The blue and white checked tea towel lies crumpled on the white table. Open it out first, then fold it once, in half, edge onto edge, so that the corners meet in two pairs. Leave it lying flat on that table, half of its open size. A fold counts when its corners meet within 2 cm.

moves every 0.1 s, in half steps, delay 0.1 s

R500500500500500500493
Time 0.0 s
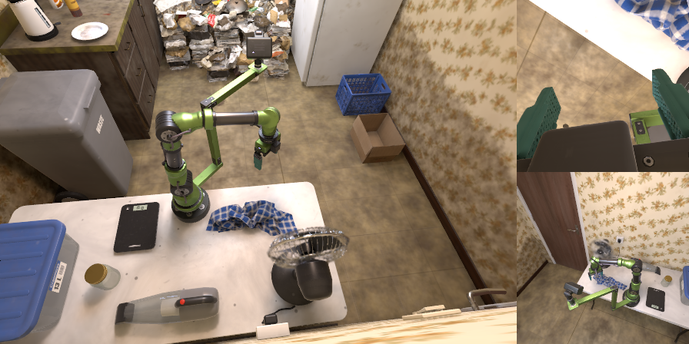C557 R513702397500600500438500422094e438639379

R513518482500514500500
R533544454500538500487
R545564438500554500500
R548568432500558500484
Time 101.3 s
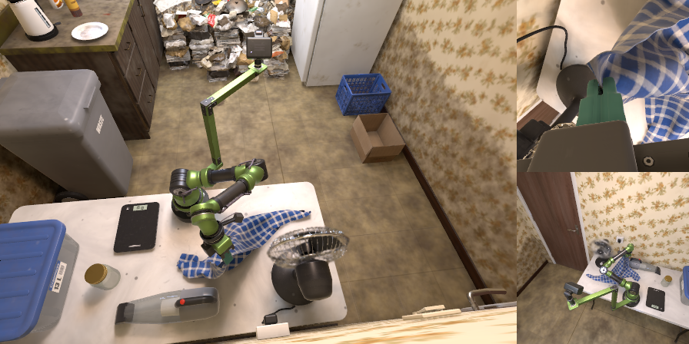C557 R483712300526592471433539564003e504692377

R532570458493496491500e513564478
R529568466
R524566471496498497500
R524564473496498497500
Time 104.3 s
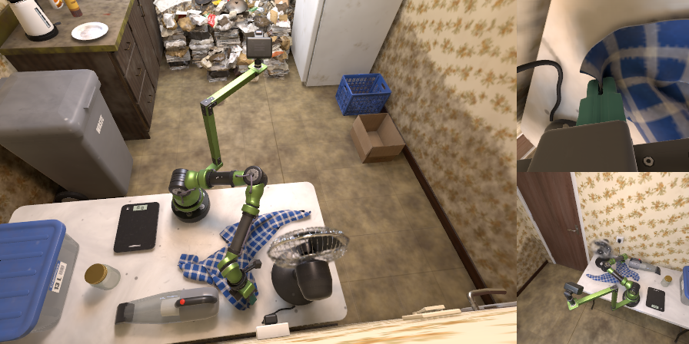C557 R503765278536586465433550555003e502688367

Re455428472
Re451434471
Re450438469
Re448446467
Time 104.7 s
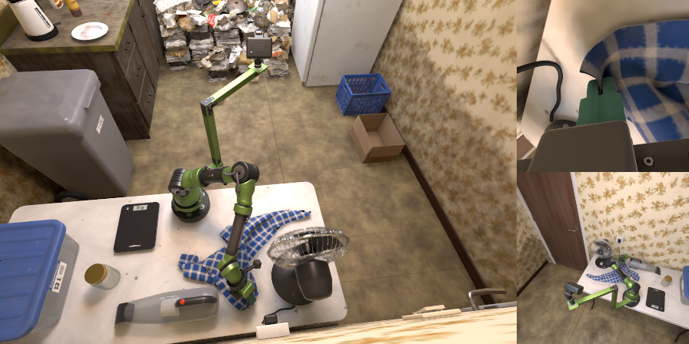C557 R502765278536586465433550555003e490670360

Re446452466
Re446458466
Re448464467
Re459476474
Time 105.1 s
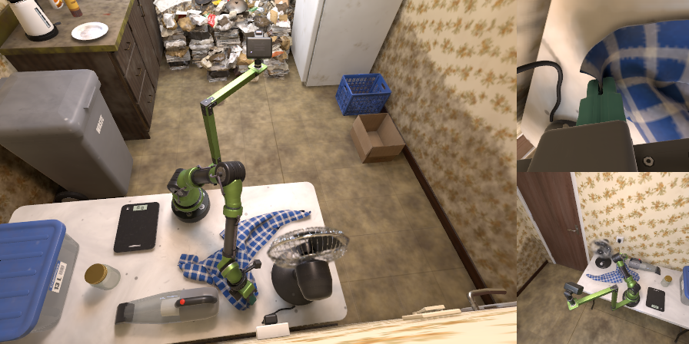C557 R502765278536586465433550555003e482662354

hold
hold
R500500500500500500527
hold
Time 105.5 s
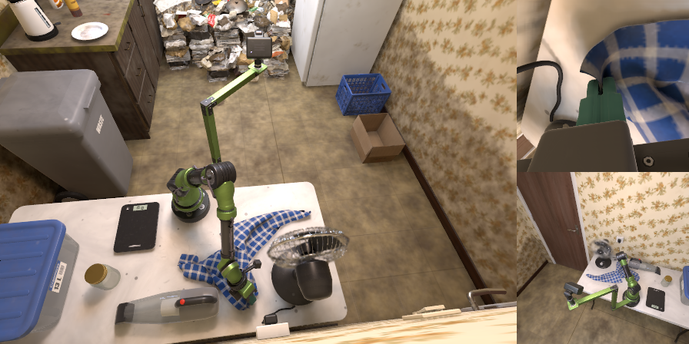C557 R502765278536586465433550555003e476659351

hold
hold
hold
hold
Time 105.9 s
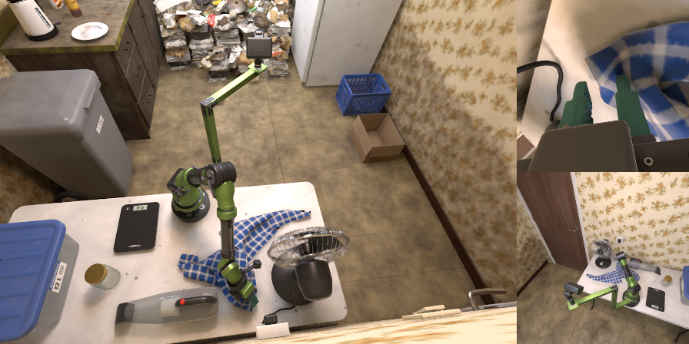C557 R502765277536586465433550555030e477659351

hold
R493480507
R486452516500500500504
R480434526503500505500
R480432532505498507510
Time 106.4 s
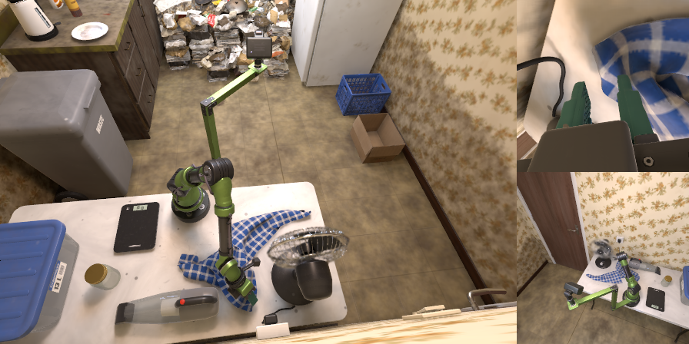C557 R500758280536587465433550555030e471653356

R481436538507496509500
R482440542511496512500
R487460533509496511500
R494484515
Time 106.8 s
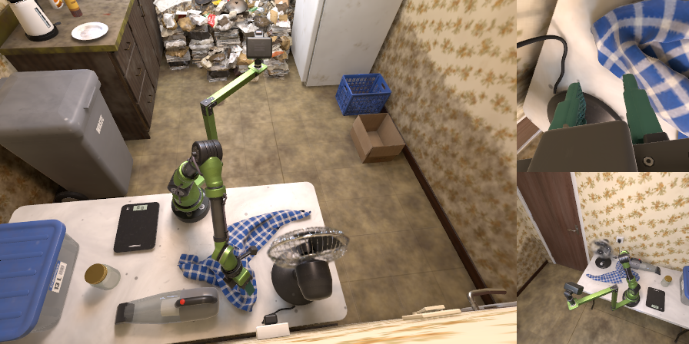C557 R496745288531591471428542556040e465647367

hold
R500500500
R500500500500502500503
R502496527506506503500
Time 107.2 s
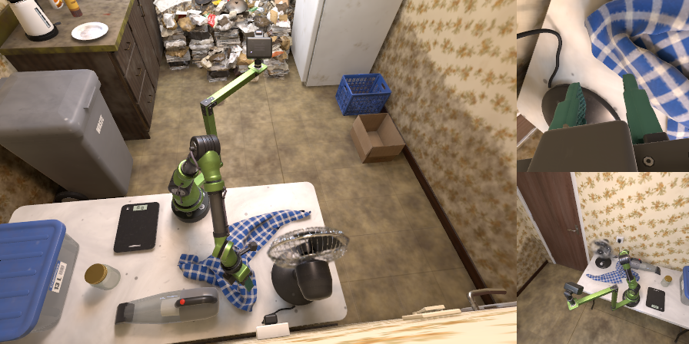C557 R496744289529591472428541556040e465647367

R505494565511510508500
R506490590515514510500
R505490596517516510500
R505490594517514510500e474490555
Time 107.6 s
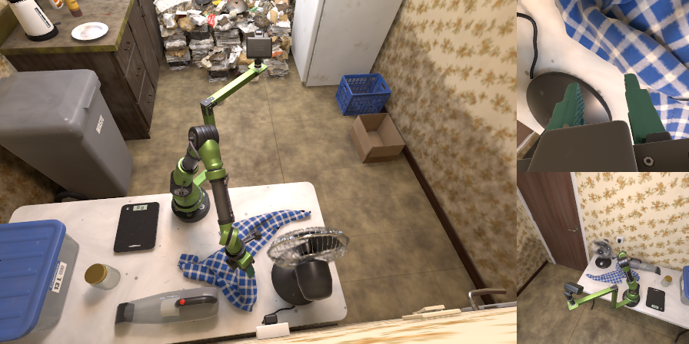C557 R497742305521595478431530566043e462645379

R506492590514514512500e443478518
R505494569513512510500e429474486
R503494535506506503503
R501498508502502500500
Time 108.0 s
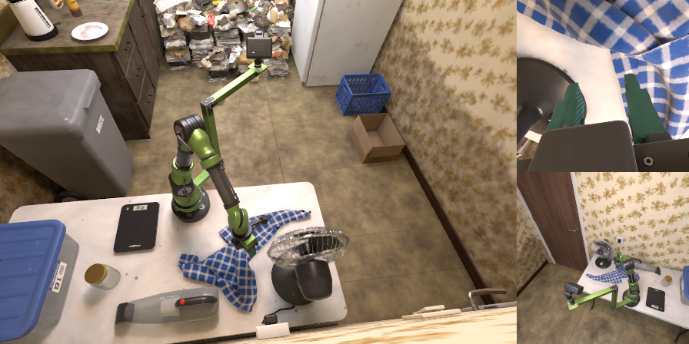C557 R498741319514598484435521573043e453642380

hold
R500500500
hold
hold
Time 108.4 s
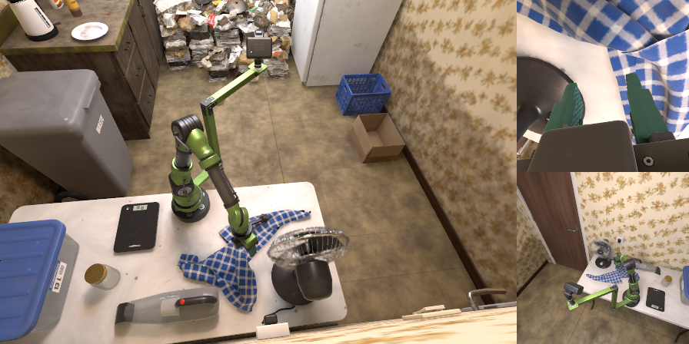C557 R498741319514598484435521573046e451641380

hold
R492498499497474504500e474494480
R486496498493450507500e454490465
R484494498491440507500e452490469
R484494498491440507500e464494481
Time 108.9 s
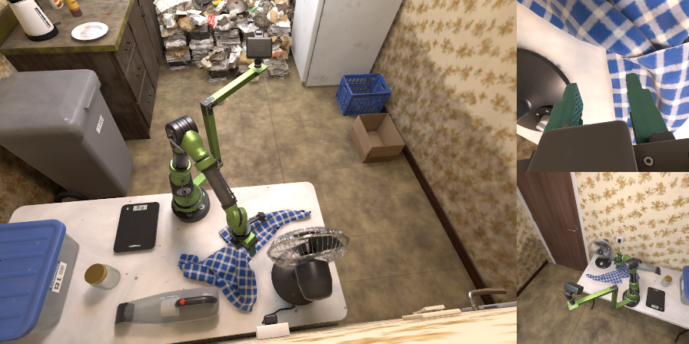C557 R496740319515598485419521555046e444639375

R482496498493438507500
R484496498493438509500
R484498498491440509500
R484498500491440507500
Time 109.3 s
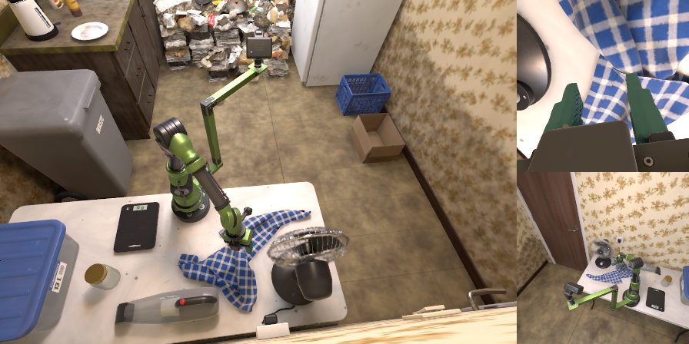C557 R492739318516598486402518513046e439639373

R482500498493440507500
R482502498493440507500
R484504500498440502500
R486504500503438496500
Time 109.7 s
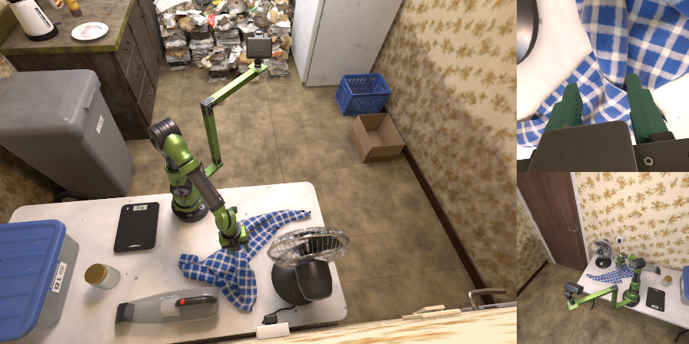C557 R489740318517598488406513468046e436639372

R486506500505438493500
R486508502505438493500
R484510502507438493500
R484510502507438493500
